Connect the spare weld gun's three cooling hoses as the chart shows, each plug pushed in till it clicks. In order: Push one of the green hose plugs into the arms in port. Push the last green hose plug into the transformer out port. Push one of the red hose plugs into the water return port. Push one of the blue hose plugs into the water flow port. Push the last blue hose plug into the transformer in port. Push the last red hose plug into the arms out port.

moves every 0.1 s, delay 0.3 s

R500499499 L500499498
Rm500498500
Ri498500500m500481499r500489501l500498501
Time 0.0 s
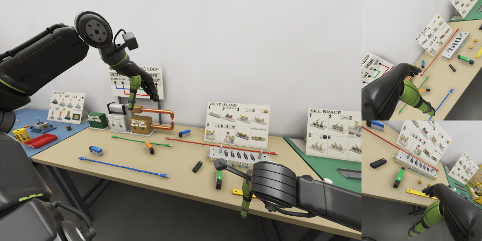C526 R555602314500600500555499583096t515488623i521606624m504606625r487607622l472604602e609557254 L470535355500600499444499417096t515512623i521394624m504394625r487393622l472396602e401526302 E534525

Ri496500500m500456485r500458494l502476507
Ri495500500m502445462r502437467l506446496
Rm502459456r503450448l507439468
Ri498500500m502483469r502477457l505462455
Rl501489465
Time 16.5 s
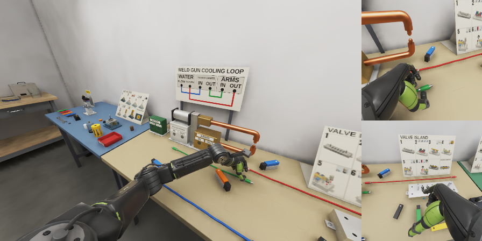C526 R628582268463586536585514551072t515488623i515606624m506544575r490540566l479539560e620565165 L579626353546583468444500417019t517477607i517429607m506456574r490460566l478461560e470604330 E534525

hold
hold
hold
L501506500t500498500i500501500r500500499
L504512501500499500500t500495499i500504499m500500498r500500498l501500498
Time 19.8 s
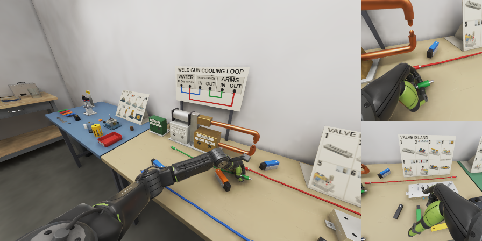C526 R628582268463586536585514551072t515488623i515606624m506544575r490540566l479539560e620565165 L578631356546584470448498414002t518466606i519443608m506456564r490459557l479459552e471606328 E534525

L463479525497482499500
L462484520497482498500e475496504
L461489515497482498500e474497502
L460491512497482498500
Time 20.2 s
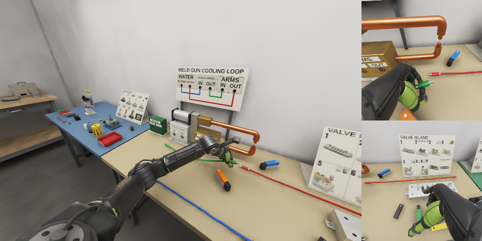C526 R628582268463586536585514552072t515488623i515606624m506544575r490540566l479539560e620565165 L565618368550584479471494405002t518466606i518443608m506455563r490458556l478458551e464601332 E534525

L459493510497482499500
L459494508497482499500
L459495508497482500500
L460496508497482500500
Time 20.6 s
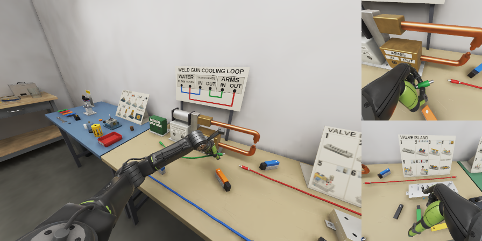C526 R628582268463586536585514552072t515488623i515606624m506544575r490540566l479539560e620565165 L548614374557581490497490401002t518466606i518443608m506455563r490457556l478458551e453600333 E534525

L464498509497481501500
L469500510496481501500e491496500
L475502512496482502500
L480504513496482503500
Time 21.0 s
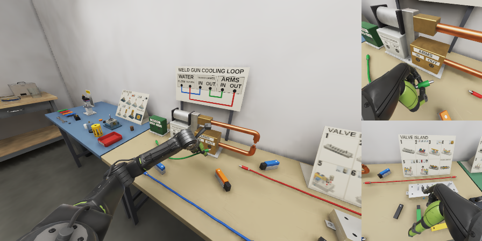C526 R628582268463586536585514552072t515488623i515606624m506544575r490540566l479539560e620565165 L531612379559581503525486404002t517466606i518443608m506455563r490457556l478458551e443600331 E534525

L486506514495481503500
L491508516494481504500
L496510517494482504500
L499511517494482503500
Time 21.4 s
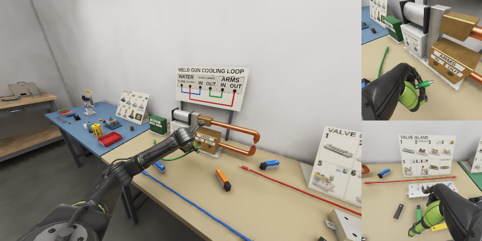C526 R628582268464586536585514551072t515488623i515606624m506544575r490540566l479539560e620565165 L521614385554583514551481416002t517466606i518443608m506455563r490457556l478458551e441599331 E534525

L500511518496482501500
L500511517497482500500
L500510513497485499500
L501506510498490499500
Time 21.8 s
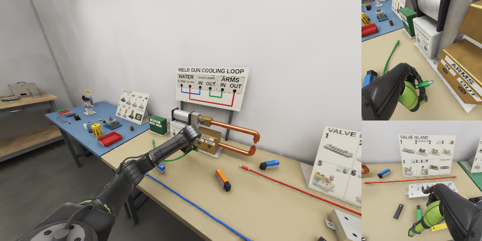C526 R628582268464586536585514551072t515488623i515606624m506544575r490540566l479539560e620565165 L519619393545587520573477435002t517466606i518443608m506455563r490457556l478458551e452599333 E534525

L502502508499495499500
L503500506
L502498504
hold
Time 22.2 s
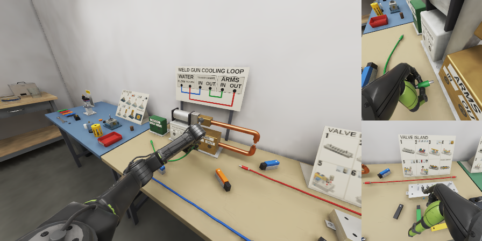C526 R628582268464586536585514551072t515488623i515606624m506544575r490540566l479539560e620565165 L520623398542587525583474451002t517466606i518443608m506455563r490457556l478458551e460599333 E534525

L499499500
hold
hold
hold
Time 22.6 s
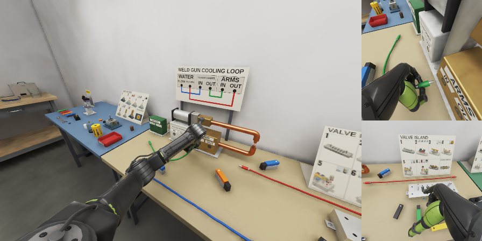C526 R628582268464586536585514551072t515488623i515606624m506544575r490540566l479539560e620565165 L521623400542587525583474451002t517466606i518443608m506455563r490457556l478458551e462598334 E534525

hold
hold
hold
hold
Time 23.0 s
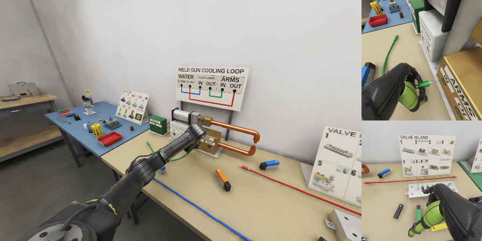C526 R628582268464586536585514551072t515488623i515606624m506544575r490540566l479539560e620565165 L521623400542587525583474451002t517466606i518443608m506455563r490457556l478458551e462598334 E534525

hold
hold
hold
hold
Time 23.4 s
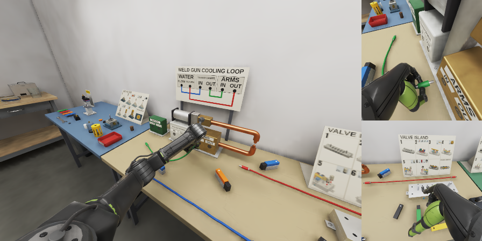C526 R628582268464586536585514551072t515488623i515606624m506544575r490540566l479539560e620565165 L521623400542587525583474451002t517466606i518443608m506455563r490457556l478458551e462598334 E534525

hold
hold
L506500502500499500500
L512502505
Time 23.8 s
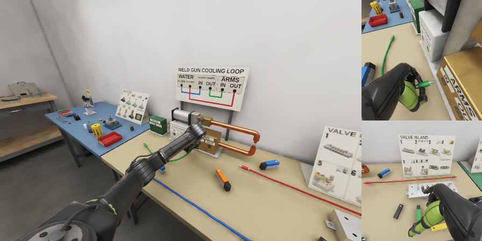C526 R628582268463586536585514552072t515488623i515606624m506544575r490540566l479539560e620565165 L521623400542587525583474451002t517466606i518443608m506455563r490457556l478458551e462598334 E534525

L511501506
L505499505
L501499503
L499499502
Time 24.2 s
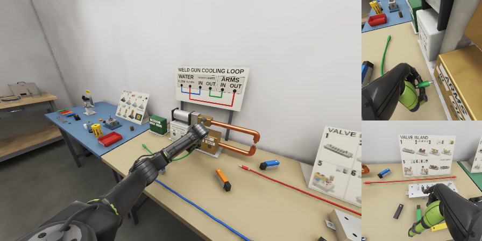C526 R628582268464586536585514551072t515488623i515606624m506544575r490540566l479539560e620565165 L524624402542587525584474452002t517466606i518443608m506455563r490457556l478458551e466597334 E534525

hold
hold
hold
hold
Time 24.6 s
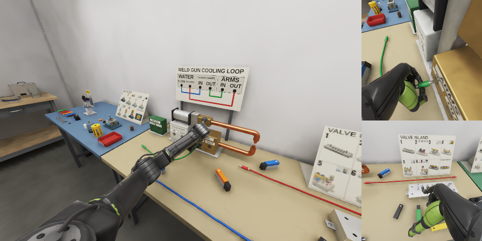C526 R628582268464586536585514551072t515488623i515606624m506544575r490540566l479539560e620565165 L525624403542587525584474452002t517466606i518443608m506455563r490457556l478458551e468596334 E534525

L500499501
L501499502
L502499503
L502499504
L503499505
L502499505
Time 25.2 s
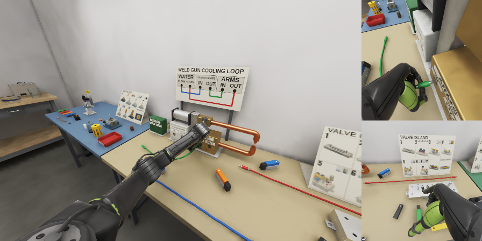C526 R628582268464586536585514551072t515488623i515606624m506544575r490540566l479539560e620565165 L526624404542587526584474452002t517466606i518443608m506455563r490457556l478458551e469596334 E534525

L501498503
hold
L501499501500500500500
hold
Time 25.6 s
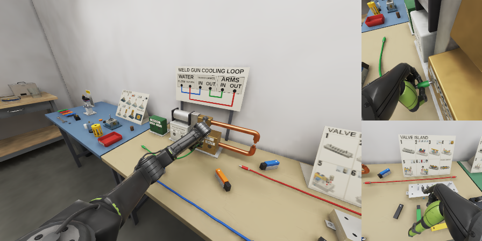C526 R628582268464586536585514552072t515488623i515606624m506544575r490540566l479539560e620565165 L527624406542587525584474452002t516466606i518443608m506455563r490457556l478458551e471595334 E534525

hold
L504497503500498500500
L506497505500497500500
L508497506500496500500
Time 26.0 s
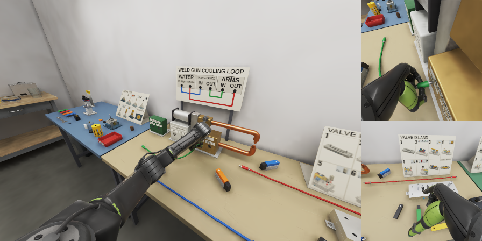C526 R628582268463586536585514552072t515488623i515606624m506544575r490540566l479539560e620565166 L527624406541587525584474452002t516466606i518443608m506455563r490457556l478458551e472594335 E534525

L508497507501496500500
L509496508501497499500
L509497508501498499500
L508498506500498500500
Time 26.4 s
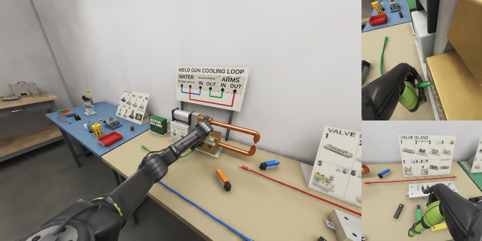C526 R628582268464586536585514552072t515488623i515606624m506544575r490540566l479539560e620565166 L529623408539588527587475457002t515466606i518442608m506455563r490457556l478458551e476593335 E534525

L507497505500498499500
hold
hold
hold
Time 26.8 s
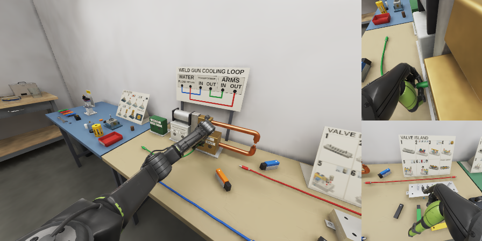C526 R628582268464586537585514552072t515488623i515606624m506544575r490540566l479539560e621565166 L530623409538588529589475461002t513465605i518442608m506455563r490457556l478458551e480591335 E534525

hold
hold
hold
hold
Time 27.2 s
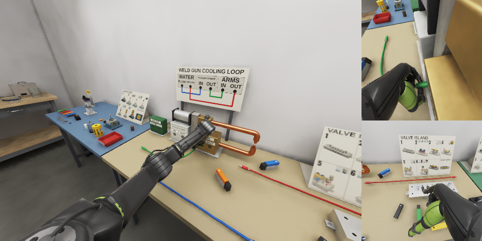C526 R628582268464586537585514552072t515488623i515606624m506544575r490540566l479539560e621565166 L530623409538588529589474462002t513465605i518442608m506455563r490457556l478458551e480590335 E534525

E488503
E462509
E428516
E400522
E387525
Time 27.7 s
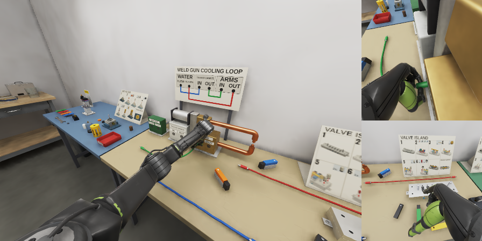C526 R627581271463586536583514554072t515488623i515606624m506544575r490540566l479539560e622565169 L526623410537588530590474464001t513465605i518442608m506455563r490457556l478458551e477590334 E532526

E393524
E418519
E452511
hold
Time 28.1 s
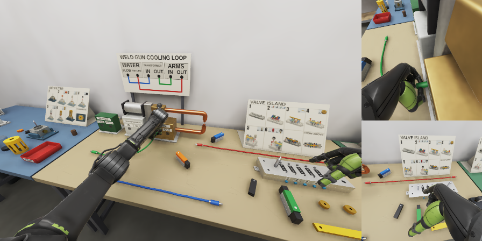C532 R600579318452586518555514582072t515488623i515606624m506544575r490540566l479539560e636563222 L451621405522588543597474503001t513465605i518442608m506455563r490457556l478458551e437588316 E509531

hold
hold
hold
hold
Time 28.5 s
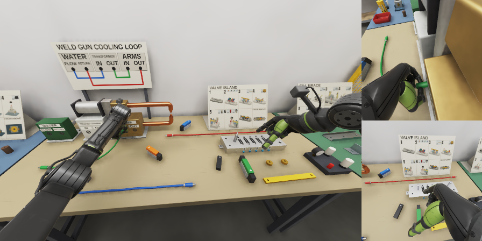C534 R578578338449586507536514592072t515488623i515606624m506544575r490540566l479539560e634562252 L413620390512588547594474524001t513465605i518442608m506455563r490457556l478458551e419587300 E496534

hold
R488503504501498500500t500509502i500491502 L501498501e496499499
R475507507501496500500t500512501i500489501 L500499496e491503495
R464510508502495501500t500512501i500487501 L500500496t505486493i503515491m500500503r500500502l500501501e494502496
R458511507503494501500t500509498i500488493 L500498497t504496497i501504496m500501506r500501504l501503503
R455512506503494501500t500509492i500487486 L498492495t502509500i498489499m500501510r500501506l501502505
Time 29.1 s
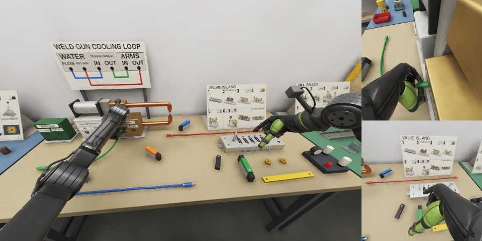C535 R574579339449586506533513593064t515493624i515600625m506544575r490540566l479539560e633563253 L412620388512587547594474524002t514465606i518442608m506455563r490457556l478458551e418587299 E496534

R454512507503494500500t500512484i500489483 L496485493t502512501i498487499m500501508r500501505l500501504
R454512507503493500500t501511485i501491489 L495480491501504501500t501512502i498487500m500500505l500500503
R454512507503493501500t501511489i501491495 L496481489501509501500t500505500i499495500m500500502r500500502
R454512508504493501500t499503498i500499499m500500499 L496480485501512501500t500501500r500500502l500500502
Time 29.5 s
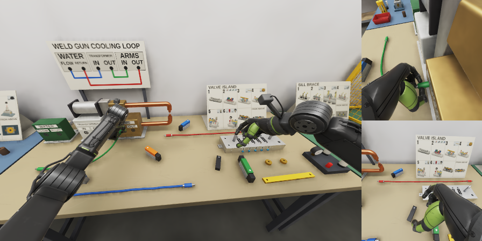C535 R556585342447585504525511596040t515507620i516581615m506544575r490540566l479539560e629571265 L412618386512587547594474523008t516469606i518437607m506457571r490459561l479461555e415588296 E496534

R454512508504493501500t500512496i501491497m500500497r500500497l500500498 L496476482501515501500i500502500r500500502
R455512508503494501500t500503499i500497499m500500499r500500499l500499500 L497476478501516501500l500500502
R455512508503494501500t501510497i501489497m500500498r500500498l500500498e472514526 L498479476502517500500r500501501
R454512508503493501500t501499501i500502502m500500502r500500501l500500501 L498481474502517500500r500501501l501500501e473500479
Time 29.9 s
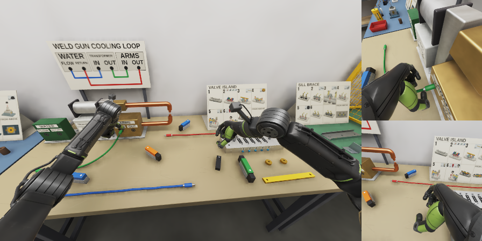C535 R536591345446584503514506599026t516518608i516574607m506544574r490540566l479539560e619581280 L411610381518587546596475509020t517477607i517428607m506457574r490459564l478461558e409588293 E496534

R456511507503494501500t500502500i500497500m500500501 L498483473501516501500e474498478
R465509506503495501500t500497501i499505502m500500502 L499486478501513501500
R476507504502496501500 L501491484501510500500
R488504501 L501494491
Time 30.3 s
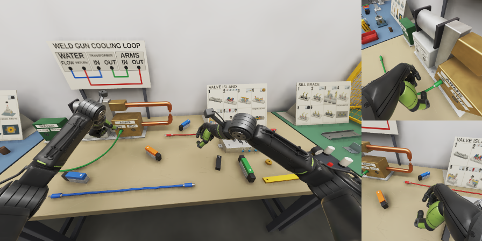C535 R516596349445583500504502600015t517526606i517567607m506544573r490540565l479539559e607587291 L411601371528586543596477485019t517477607i517430607m506457574r490460566l479461559e397589284 E496534

R497500500i500501500 L501497497500502500500
hold
hold
hold
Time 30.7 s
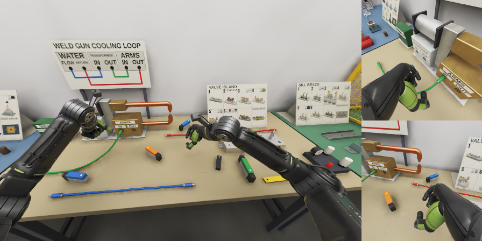C535 R507599351444583499500500600019t516524606i517571608m506544574r490540566l478539559e599590296 L411598365532586540594477473019t517477607i517430607m506457574r490460566l479461559e391589278 E496534

hold
R501499498 L501499499
R501498498 L502499499
hold
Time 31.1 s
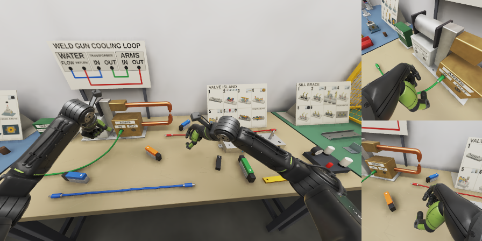C535 R507599351444583500500500600019t517524606i517571607m506544574r490540566l478539559e599590296 L411598365532586540594478473019t517477607i517430607m506457574r490460566l479461559e391588278 E496534

hold
hold
hold
hold
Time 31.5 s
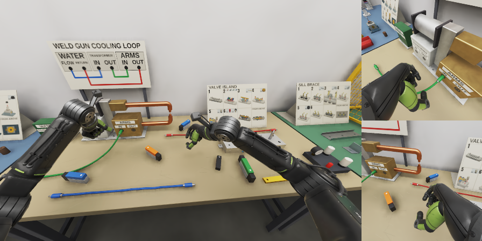C535 R507599351444583500500500600019t517524606i517571607m506544574r490540566l478539559e599590296 L411598365532586540594478473019t517477607i517430607m506457574r490460566l479461559e391589278 E496534

R501499499
hold
B500501500
B500505500
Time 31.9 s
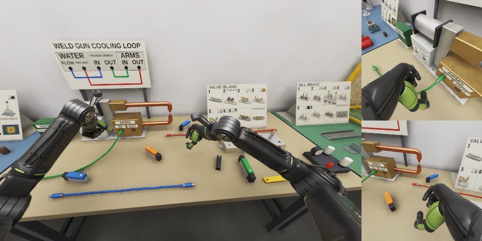C535 R507598351444583500500500600019t517524606i517571607m506544574r490540566l478539559e599590296 L411598365532586540594477473019t517477607i517430607m506457574r490460566l479461559e391589278 E496534

B500512500
B500518500
B499524500
B499530500
B499536500
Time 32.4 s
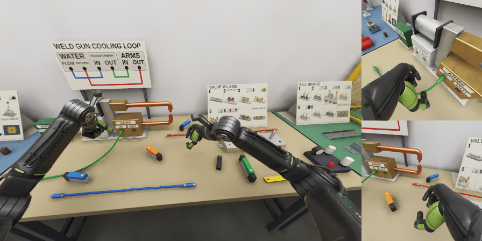C535 R507599351444583500500500600019t517524606i517571607m506544574r490540566l478539559e598590296 L411597365532586540594478473019t517477607i517430607m506457574r490460566l479461559e390589278 E496534

B500540500
L499499499 B500545500
B499549500
B499553500
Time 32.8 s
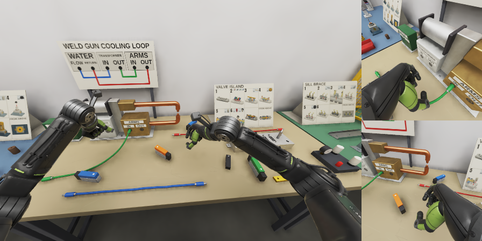C535 R507599351444583500500500600019t517524606i517571607m506544574r490540566l478539559e598590296 L411598365532586540594478473019t517477607i517430607m506457574r490460566l479461559e391589278 E496534

B499557500
B499561500
B499563500
B499565500
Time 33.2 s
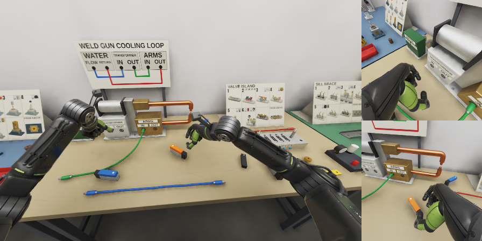C535 R507599351444583500500500600019t517524606i517571607m506544574r490540566l478539559e598590296 L411598365532586540594478473019t517477607i517430607m506457574r490460566l479461559e391588278 E496534

B499566500
B499567500
B499568501
B498567501
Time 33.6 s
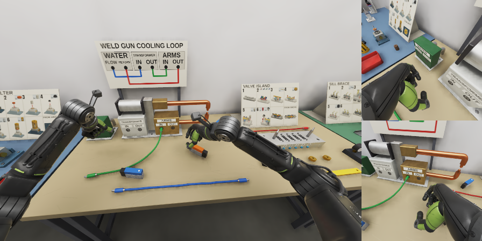C535 R507599351444583500500500600019t517524606i517571607m506544574r490540566l478539559e599590296 L411598365532586540594478473019t517477607i517430607m506457574r490460566l479461559e391588278 E496534

B498567500
B499565499
B499564500
B499561500
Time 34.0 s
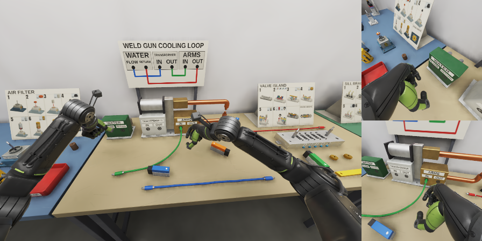C535 R507599351444583500500500600019t517524606i517571607m506544574r490540566l478539559e599590296 L411598365532586540594477473019t517477607i517430607m506457574r490460566l479461559e391588278 E496534

B499559500
B500555500
B500550500
B499547500
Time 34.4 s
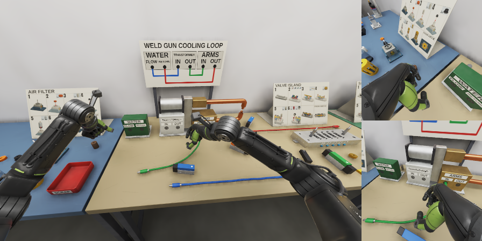C535 R507599351444583500500500600019t517524606i517571607m506544574r490540566l478539559e599590296 L411598365532586540594477473019t517477607i517430607m506457574r490460566l479461559e392588278 E496534

B499542500
B499536500
B499531500
B500526500
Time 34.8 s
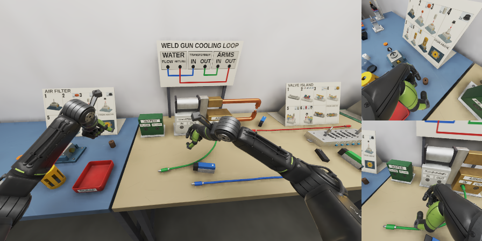C535 R508599351444583500500500600019t517524606i517571607m506544574r490540566l478539559e600590296 L412598365532586540594477473019t517477607i517430607m506457574r490460566l479461559e392588278 E496534

B500519500
B500513500
B500507500
hold
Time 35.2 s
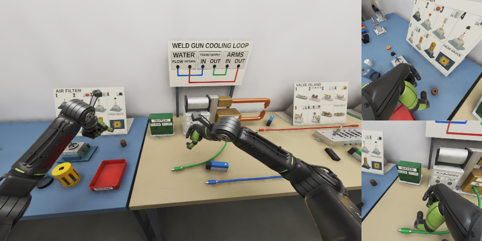C535 R508598351444583500500500600019t517524606i517571607m506544574r490540566l478539559e600590296 L412598365532586540594477473019t517477607i517430607m506457574r490460566l479461559e392588279 E496534

hold
R495511483500495501500 L501494489501506501500
R488524467500490502500 L499489479501511501500
R487533464500488503500 L498487475501513501500
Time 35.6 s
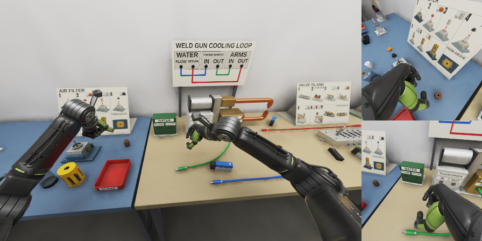C535 R508599351444583500500500600019t517524606i517571607m506544574r490540566l478539559e600590296 L412598365532586540594477473019t517477607i517430607m506457574r490460566l479461559e392588279 E496534

R490538470500488503500 L500487477501513501500
R494544480499489503500 L501492486501508500500
R497544490499492503500
R500529496500495502500
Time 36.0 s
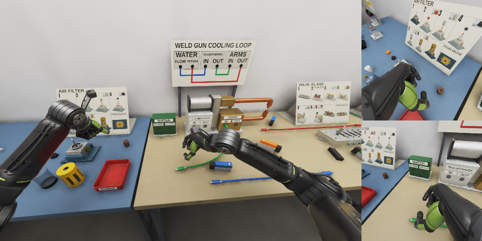C535 R503607341443582493488500599019t517524606i517571607m506544574r490540566l478539559e601596291 L411594358536586537590479461019t517477607i517430607m506457574r490460566l479461559e386588273 E496534

R501510498
hold
hold
hold
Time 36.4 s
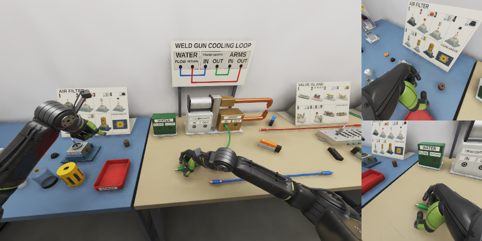C535 R501624335441580485476500597019t516524606i517571607m506544574r490540566l478539559e604603284 L411593355539585535586480454019t517477607i517430607m506457574r490460566l479461559e384588270 E496534

hold
R502505505500501498500
R503512509501501496500t500503499i500497499m500500499
R503516507501501497500t500501500i500499500m500499500
